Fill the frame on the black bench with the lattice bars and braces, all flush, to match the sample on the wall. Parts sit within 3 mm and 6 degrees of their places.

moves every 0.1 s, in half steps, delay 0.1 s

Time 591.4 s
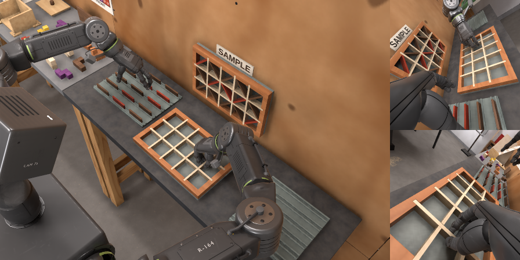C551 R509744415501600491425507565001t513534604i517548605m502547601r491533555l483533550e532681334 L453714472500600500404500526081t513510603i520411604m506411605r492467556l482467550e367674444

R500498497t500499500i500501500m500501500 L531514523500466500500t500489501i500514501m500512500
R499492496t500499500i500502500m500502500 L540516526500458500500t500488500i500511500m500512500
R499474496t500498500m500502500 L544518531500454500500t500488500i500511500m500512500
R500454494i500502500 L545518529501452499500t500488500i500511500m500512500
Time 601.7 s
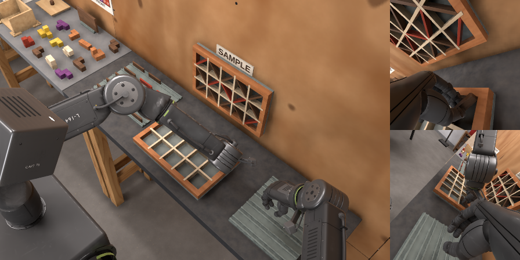C551 R550717363500600500443500582014t513526604i520553605m505553605r491533555l483533550e540671276 L522741420499599512500512401001t513468605i520454605m506454606r491464547l482464543e458663409

L500510500
L499514501500496500500
L499518501
L497516503
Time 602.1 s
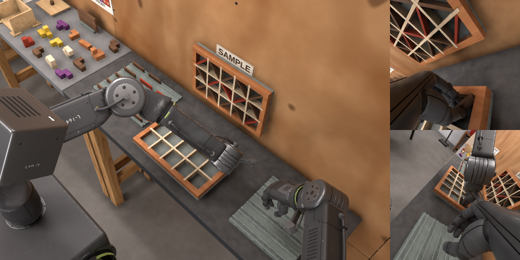C551 R550717363500600500443500582014t513526604i520553605m505553605r491533555l483533550e540671276 L523743420498599511501511401001t513468605i520454605m506454606r491464547l481464543e459666408

L497512503
L497508503500500500500
hold
hold
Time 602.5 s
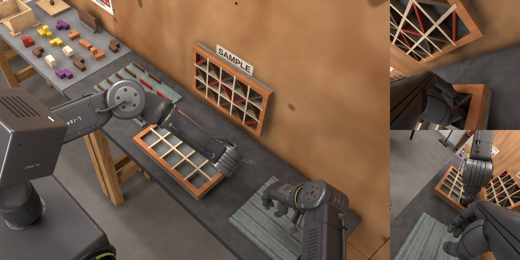C551 R550717363500600500443500582014t513526604i520553605m505553605r491533555l483533550e540671276 L523744420498599512501512401001t513468605i520455605m506454606r491464547l481464543e459667408

hold
L499500501
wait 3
Lt502491497i499504498m499504498
L496502501t500498500i500501500m500501500
Lt500501500i500499500m500499500
Lt500501500i500498500m500498500
Lt500502500i500498500m500497500
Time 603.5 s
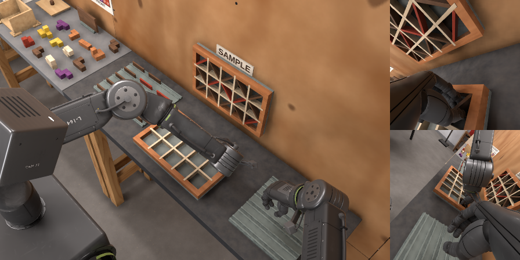C551 R550717363500600500443500582014t513526604i520553605m505553605r491533555l483533550e540671276 L523744420498599511501512401003t512470605i520454605m506454606r491464547l481464543e459667408

L496502501t500503500i500497500m500496500
Lt500506500i500495500m500491500r500501502l500501502
Lt500507499m500490500
Lt501507500i500497500m500490501r500502505l501502504
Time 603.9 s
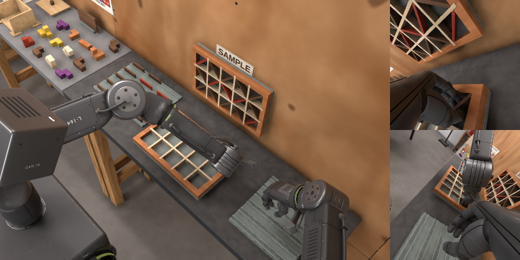C551 R550717363500600500443500582014t513526604i520553605m505553605r491533555l483533550e540671276 L523744420498599511501511401007t512471604i520450605m506453603r491464548l481465544e459667408

Lt501507500i500497500m499489502r500500504l500501502
Lt501505501m499489503r500500503l501502503
L494498505i501498501m499491503r500501504l501501504
L494488505t501499500i500499500m500495502
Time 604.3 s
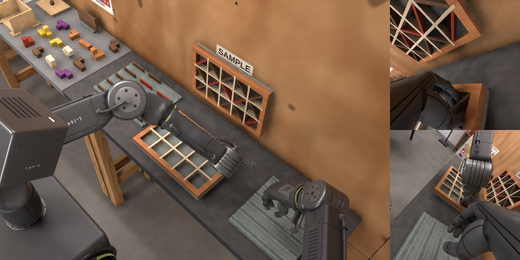C551 R550717363500600500443500582014t513526604i520553605m505553605r491533555l483533550e540671276 L523744420498599511501511401012t512475603i519449604m506451603r491465552l482467547e459667408

L493470507t501493499i500502500m500499502r500501501l500499500e497478500
L483454520500502500500t501487496i499505498m500502500r500500497l500500498e486462515
L465448548499512501500t501488497i499505499r500500497l501500498e460460554
L446454578496520501500t499505502i501497501m500497501r500500501l500500501e433460587
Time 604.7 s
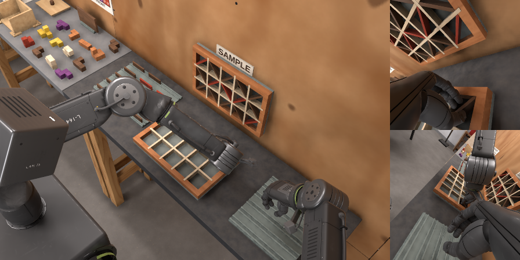C551 R550717363500600500443500582014t513526604i520553605m505553605r491533555l483533550e540671276 L522741421498599512501512401008t513470603i519450604m505450604r491466554l482467549e458664409

L429470604496526501500t499509503r500500502
L421484619496528501500
L418492622496530501500r500500501l500500501
L418496622496532501500
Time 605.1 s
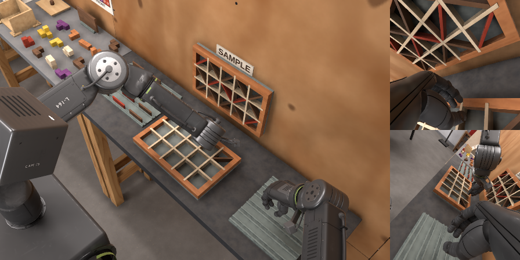C551 R550717363500600500443500582014t513526604i520553605m505553605r491533555l483533550e540670276 L513735435499599510488510401013t513473604i520448605m505447605r492466555l482467549e445657424

L421500619496532501500e382512584
L420502620496532501500e374534581
L420502620496530501500e369546572
L418500624494530500500e371548559
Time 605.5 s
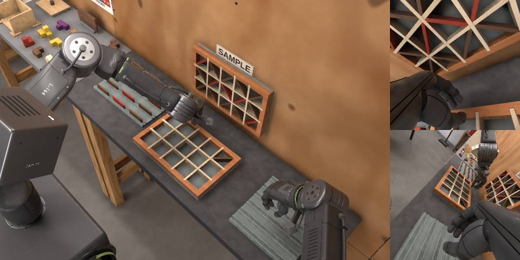C551 R550717363500600500443500582014t513526604i520553605m505553605r491533555l483533550e540671276 L499735457500600507469507405015t513474604i520447605m505447605r492466555l482467550e421659440

L418498624494530500500e383536543
L420500623496532501500e399524528
L421498622497532500500
L424498622497532500500e424530514
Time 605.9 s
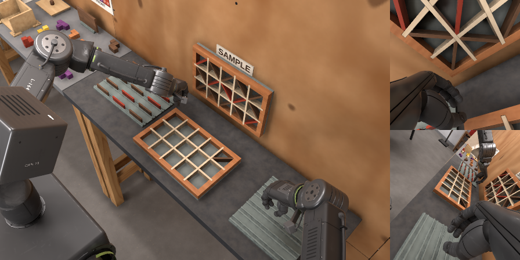C551 R550717363500600500443500582014t513526604i520553605m505553605r491533555l483533550e540671276 L487736475500600504455504411015t513474604i520447605m505447605r492466555l482467550e406663446

L424498625497532500500
L425500623497530500500
L424504619497530500500
L429510607497526500500
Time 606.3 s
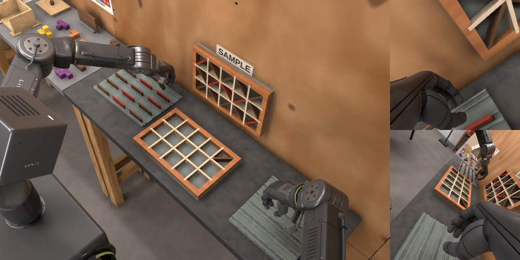C551 R550717363500600500443500582014t513526604i520553605m505553605r491533555l483533550e540671276 L475736494500600502439501421015t513474604i520447605m505447605r492466555l482467550e395667447

L443518583499522499500
L460522557500516500500
L477518528
hold
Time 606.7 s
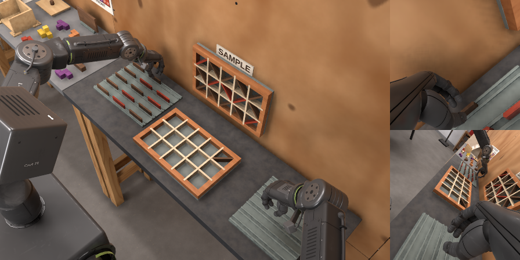C551 R550717363500600500443500582014t513526604i520553605m505553605r491533555l483533550e540671276 L465739510500600499429500430015t513474604i520447605m505447605r492466555l482467550e393674448

hold
L499498499
hold
hold
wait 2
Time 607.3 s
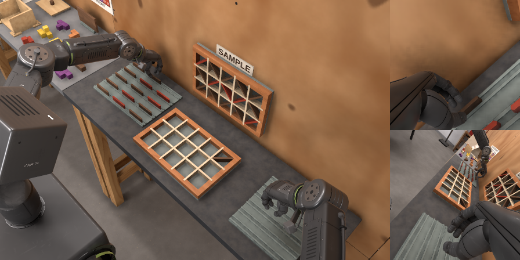C551 R550717363500600500443500582014t513526604i520553605m505553605r491533555l483533550e540671276 L464740511500600500428500430015t513474604i520447605m505447605r492466555l482467550e393675448

L499498496
L500498494
hold
hold
L500498497
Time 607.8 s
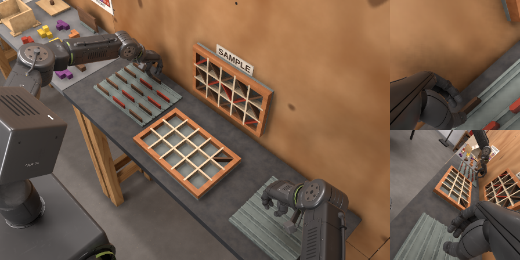C551 R550717363500600500443500582014t513526604i520553605m505553605r491533555l483533550e540671276 L465740511500600500428500430015t513474604i520447605m505447605r492466555l482467550e393675448

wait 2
L499506499501498499500
L499514499501496499500
L499520499501494499500
L499520499
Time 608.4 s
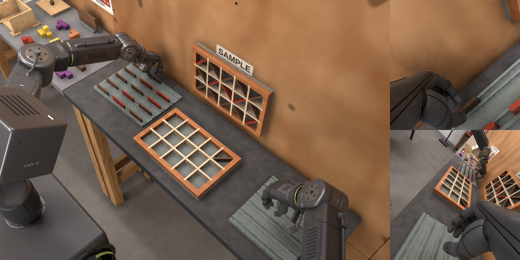C551 R550717363500600500443500582014t513526604i520553605m505553605r491533555l483533550e540671276 L465741511500600501429501429015t513474604i520447605m505447605r492466555l482467550e394675448

L499514499500496500500
hold
hold
hold
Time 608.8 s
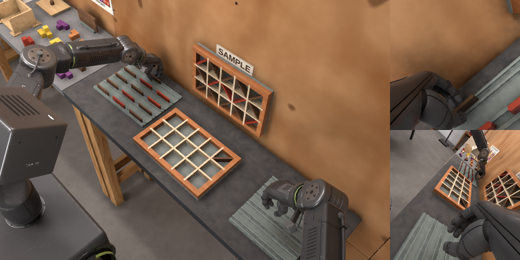C551 R550717363500600500443500582014t513526604i520553605m505553605r491533555l483533550e540671276 L465743511500600500431500428015t513474604i520447605m505447605r492466555l482467550e394676448

hold
Lt500495500i500505500m500505500
hold
Li500505500m500505500
Lt500496500i500506500m500505500
Lt500496500i500505500m500505500
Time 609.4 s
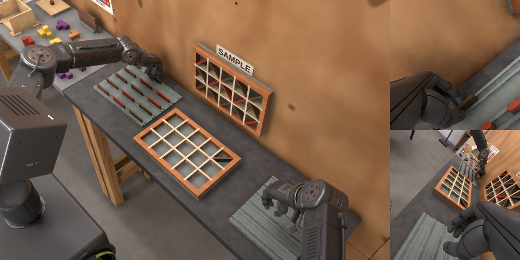C551 R550717363500600500443500582014t513526604i520553605m505553605r491533555l483533550e540671276 L465743511500600500431500428005t513470604i520452606m505452605r492466555l482467550e394676448

Lt500501500i499505500m500506500
Lt501495498i499503498m500502498
L499498499t501489496i498504497m499503497r500499498l501500498
Lt502483494i498505497m499504497r500500497
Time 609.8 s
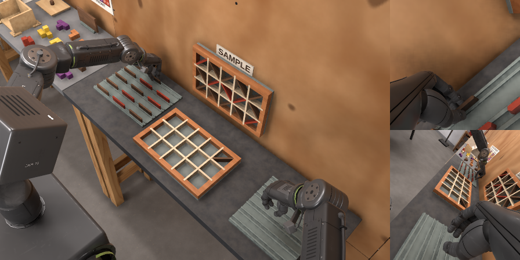C551 R550717363500600500443500582014t513526604i520553605m505553605r491533555l483533550e540671276 L465743511500600500431500428003t513471605i520455606m506455606r492466555l482467550e394676448

L499496499t502485495
L497488500t502487495m500506497r500500498l501500498
L497474500t501488496i499508497r500500498
L503458489500504500500r500500498l500500498e493476501
